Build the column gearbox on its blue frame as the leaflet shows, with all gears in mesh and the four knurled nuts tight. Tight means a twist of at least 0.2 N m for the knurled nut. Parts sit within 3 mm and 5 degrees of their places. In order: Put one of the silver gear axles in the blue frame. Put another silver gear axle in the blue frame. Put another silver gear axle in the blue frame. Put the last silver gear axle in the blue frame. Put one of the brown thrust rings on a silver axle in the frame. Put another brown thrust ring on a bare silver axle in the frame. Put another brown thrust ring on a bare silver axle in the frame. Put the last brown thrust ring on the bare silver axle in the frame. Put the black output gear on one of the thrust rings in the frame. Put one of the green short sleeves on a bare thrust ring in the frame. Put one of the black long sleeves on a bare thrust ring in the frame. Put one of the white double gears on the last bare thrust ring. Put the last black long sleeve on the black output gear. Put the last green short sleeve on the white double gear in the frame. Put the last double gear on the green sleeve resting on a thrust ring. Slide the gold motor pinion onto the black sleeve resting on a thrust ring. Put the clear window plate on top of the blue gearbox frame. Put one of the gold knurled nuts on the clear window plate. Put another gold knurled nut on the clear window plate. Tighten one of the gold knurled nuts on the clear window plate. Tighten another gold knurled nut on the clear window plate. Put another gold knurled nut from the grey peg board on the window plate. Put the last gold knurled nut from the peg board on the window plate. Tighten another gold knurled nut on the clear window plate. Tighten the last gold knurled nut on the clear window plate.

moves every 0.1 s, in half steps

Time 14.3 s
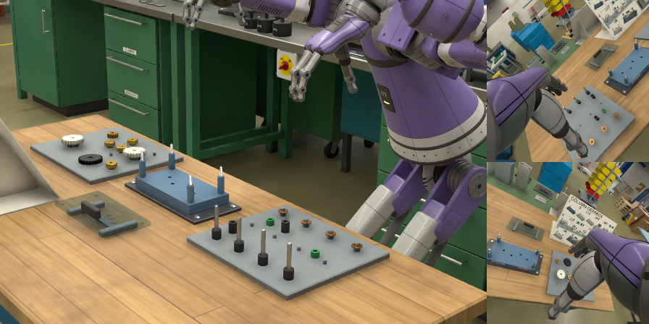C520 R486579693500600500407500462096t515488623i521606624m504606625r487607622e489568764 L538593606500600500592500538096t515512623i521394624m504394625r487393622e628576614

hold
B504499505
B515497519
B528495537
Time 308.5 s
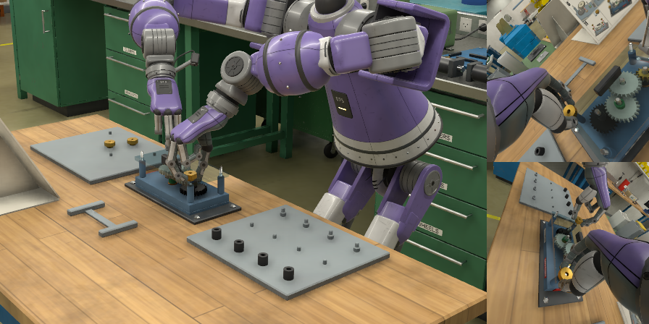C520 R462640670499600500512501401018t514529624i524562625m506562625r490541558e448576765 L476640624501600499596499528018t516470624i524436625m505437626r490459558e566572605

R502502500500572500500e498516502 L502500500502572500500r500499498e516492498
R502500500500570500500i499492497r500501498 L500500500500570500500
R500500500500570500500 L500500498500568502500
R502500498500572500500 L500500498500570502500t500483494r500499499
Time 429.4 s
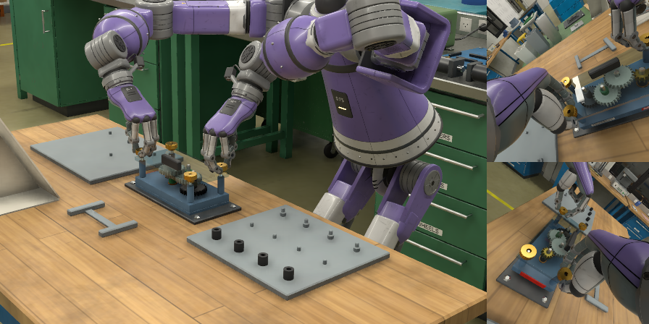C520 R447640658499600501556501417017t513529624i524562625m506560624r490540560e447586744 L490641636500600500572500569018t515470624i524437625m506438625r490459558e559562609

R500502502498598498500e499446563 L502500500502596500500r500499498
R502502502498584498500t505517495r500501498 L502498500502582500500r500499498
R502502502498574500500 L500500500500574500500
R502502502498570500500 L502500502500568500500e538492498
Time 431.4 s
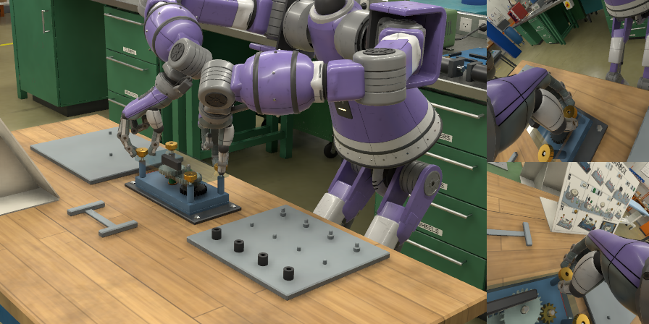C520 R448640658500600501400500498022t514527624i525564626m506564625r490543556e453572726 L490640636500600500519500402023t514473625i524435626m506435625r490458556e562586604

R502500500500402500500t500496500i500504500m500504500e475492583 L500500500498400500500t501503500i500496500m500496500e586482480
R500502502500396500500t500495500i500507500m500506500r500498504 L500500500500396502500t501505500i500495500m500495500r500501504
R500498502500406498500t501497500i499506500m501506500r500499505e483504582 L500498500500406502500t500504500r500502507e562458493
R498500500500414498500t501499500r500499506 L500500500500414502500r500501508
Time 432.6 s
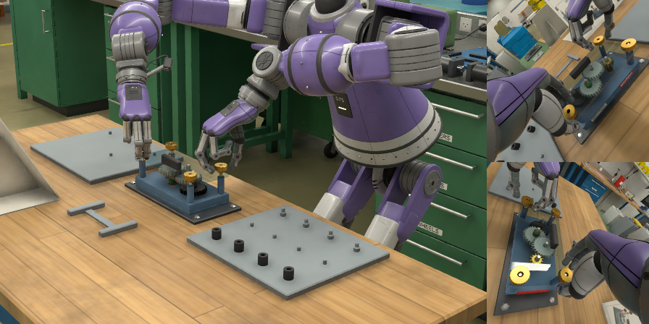C520 R448640658499600500523500403033t515523624i523571626m507570625r490541565e447578754 L491641636500600500592500540033t515477625i524430626m506430625r490460566e575577602

R500502500500414500500r500500501 L500500500500414500500
R500500498500406500500 L500500500500408498500e410492522
R500502500500394500500 L500502500500396498500
R500500498500384500500e524516385 L498500500500384498500e388500542
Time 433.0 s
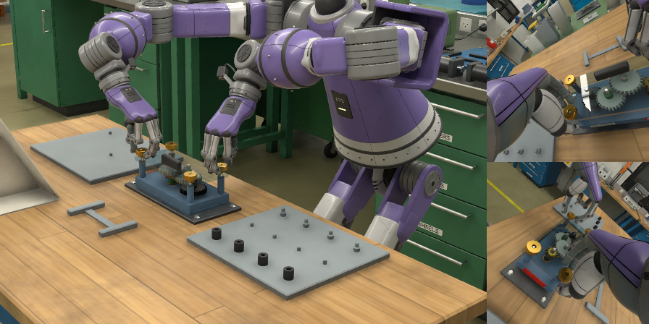C520 R447641658500600500575500434033t515523624i523571626m507570625r490541566e447588741 L490640636499600501552500585033t515477625i524430626m506430625r490460566e558576606

R500500498500382500500 L498502502500380498500e395474554
R500500498502392502500 L500502502500392496500e412440564
R502502500502412502500 L502500500498414496500e438446555
R502498500502438504500t500504500i500494499m500496500 L502496500498436498500t500494500i500506500m500505500e462464538
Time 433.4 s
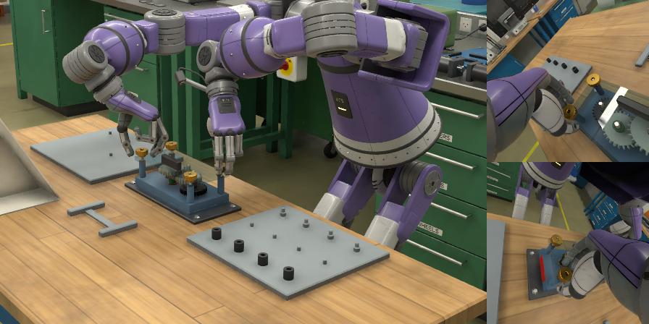C520 R448641658502600498599499511033t515523624i523571626m507570625r490541566e456589717 L490641636500600500472500596033t515477625i524430626m506430625r490460566e540568618

R500496500502462504500 L500498502500462500500e478482522
R498498500502478504500t500504500i500495500m500496500 L498500502500478500500i500506500m500505500
Rt500504500i500497500m500496500 L500502500t500495500i500506500m500505500e495494507
R500500500i500497500m500496500 L500500500t500495500i500501500m500505500
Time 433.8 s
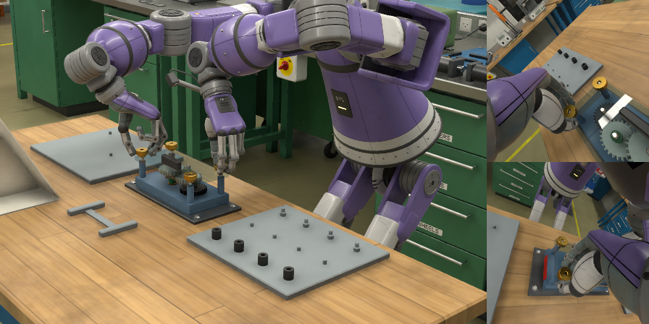C520 R448640658500600499597500525023t515528624i524565625m507565625r490541566e460588710 L490640636500600500459500591021t515472625i524436626m506436625r490460566e537565621

Rt500503500i501500500m500496500 Lt500500499m500505500
R500500500500500500500t500499500i500501500m500496500 Lt500495499i499505499m500502499
Ri500501500m500496500 Lt501489497i498509498m500504498r500500498
Rt500506498i499497499m499498499r500500499 Lt501485496i498510497m500505497r500500497
R498500500500510500500t501512497i499494499m499496498r500500497 L500500500500510500500
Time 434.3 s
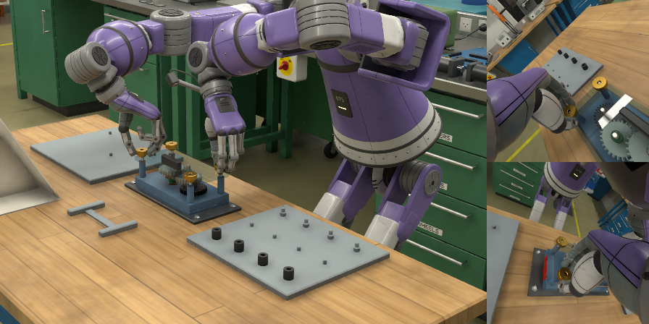C520 R448640658500600499597500524021t515528624i524564625m506562625r490541566e460588710 L490640636500600500460500591019t515470624i524437626m506437625r490460564e537565621

R498502500500534500500t501509498i499496499m499497498 L500500500500534500500t501485496m499506498r500500497
R498502500500562500500t501508498i499496499m500496498r500500497 L500500500500562500500r500500497
R498502502500592500500t502509498i499494498m500496498r500500497e447500606 L500500500500592500500i499509498m500506498e551480470
R500502502500612500500t502511497m500495498 L502500500500612500500t501483495i499510497m500507497r500500497
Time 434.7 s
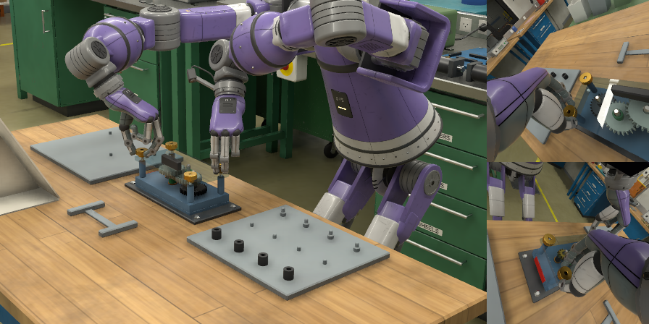C520 R447641658499600500598501482019t514530624i523564625m506562624r490541562e452588724 L490641636500600500502500600018t515470625i524438626m506438625r490460561e543562618

R500500504500618500500t502513497i499492498m500494498r500500497 L502500500500616500500t502481494i499511497m500508497e588490456
R500500502498616500500t503515496r500500497e475480619 L500500500500614500500t502480494r500499497
R502500502498610498500t504517496i499491498m500493498 L502500500500608500500
R502500502496602498500m500493497r500501497e496454573 L502500500500602500500r500499498
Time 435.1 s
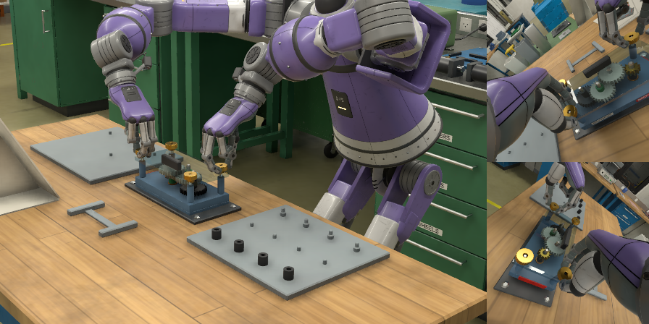C520 R447641658499600501544501410017t513530624i524563625m506561625r490541559e447584748 L490641636500600499581500559017t515470624i525437626m506437625r490459557e563562608

R502502502496588498500 L502500500502586500500
R504502502498578498500t505517495e507442523 L500500500502576500500e557502488
R504502500500568500500r500501499 L500502500502568500500t502482494i497512496m500509496r500499499
R504502500500566500500e506470497 L502502500502566500500e524486501
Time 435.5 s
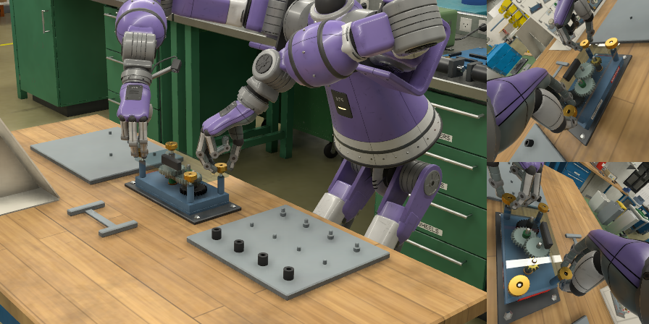C520 R447640658499600501490501401017t513530624i524563625m506561624r490542557e448573754 L490641636501600500600499506017t514469624i525438626m506437625r490458556e575562605

R506502499500562500500e500506496 L502500500502562500500
R504502500500560500500e495520494 L500500500500558500500e511510495
R504500500498560500500 L500500500500558500500e514548482
R504500498500562502500 L500500500500562500500e508572479
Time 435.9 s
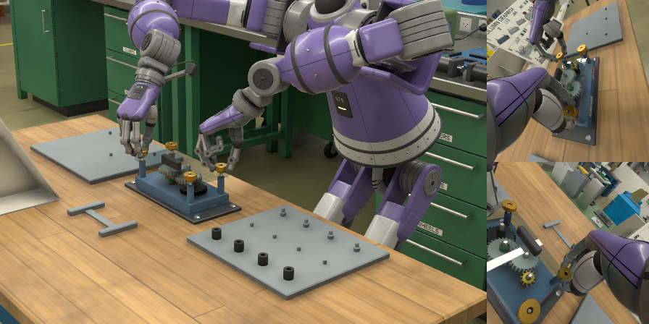C520 R447640658500600500448500415017t513530624i524563625m506561624r490543556e447574753 L490641636500600500593499464018t514470624i524438626m506437625r490458556e578565604

R504502498500568502500t507517495i498491497r500501499 L500500500500568500500e500588480
R504502498500572500500 L500500500500572502500
R504500496500578500500 L500500498500580500500e467576496
R504500496500598500500 L500500500500598500500
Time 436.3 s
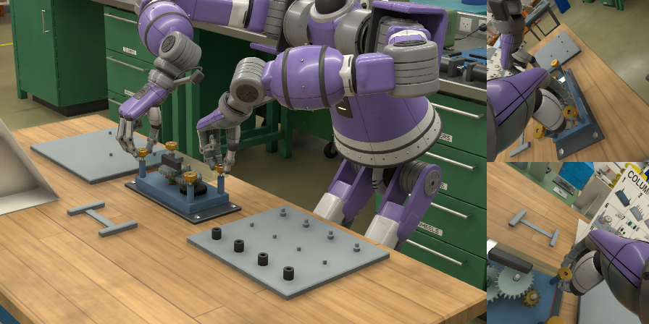C520 R447640659501600500410501456017t514530624i524563625m506561624r490544555e448574742 L490641636500600499559499419018t514470624i524438626m506438625r490458556e575582601

R504502496500602502500e522500405 L500500500502602500500
R504500496502588502500m500494498 L500500500500590500500
R504500496502562502500t504510497i499495498m500497499 L500500500500564500500t501489497i499506498m500504498
R502500496500540502500t500501500i500499500m500499500 L500500500498540500500t500499500i500501500m500501500
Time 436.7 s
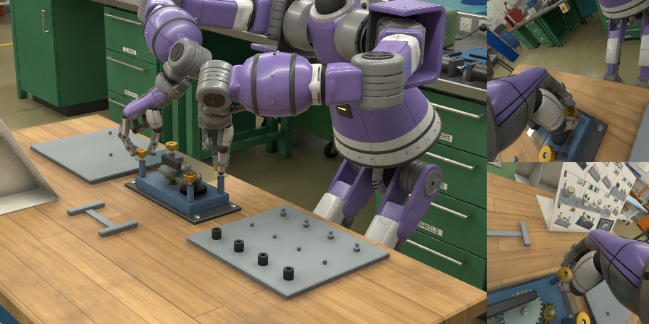C520 R448641658501600500401500512018t514530624i523564625m506562625r490544555e452575727 L490641636500600501505501400018t514471625i524438626m506438625r490458556e561588604

R502500496500510502500t500499500i500501500m500501500 L500500500498510500500t500501500i500499500m500499500
R502500496500476500500t501498500i500501500m500501500 L500500500498474500500t500501500i500498500m500498500e521490494
R502502496500440500500t501498500i500502500m500502500 L500500498498438500500t500501500i500497500m500497500
R500502498500408500500t501497500i500503500m500502500e478490575 L502500498498408500500t500502500i500497500m500497500
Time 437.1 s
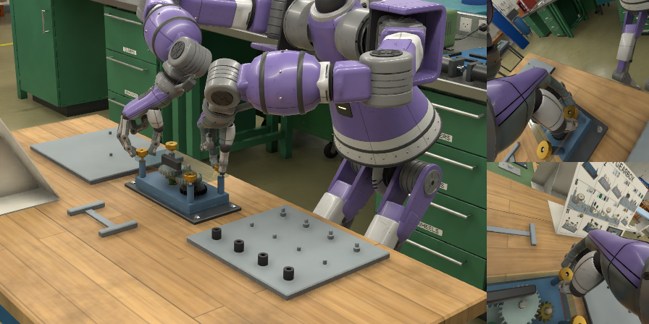C520 R448640658500600500400500495023t513527624i524565625m506564625r490544555e451574730 L490640636500600499523499403023t514473625i524436626m506436625r490458556e564587603

R500502500500394500500t501495500i500505500m500506499r500498503 L502502500500394500500t500505499i499492499m500494500r500501503
R500498502500402500500t501496500m500507500r500499505 L502500500502402502500m500494500r500501505e571466490
R500500502500412500500r500499505e488506572 L500500500502412502500t501503500i500496500m500496500r500501505
R500500500500420500500m500502501r500499505 L500498500500420502500r500501506
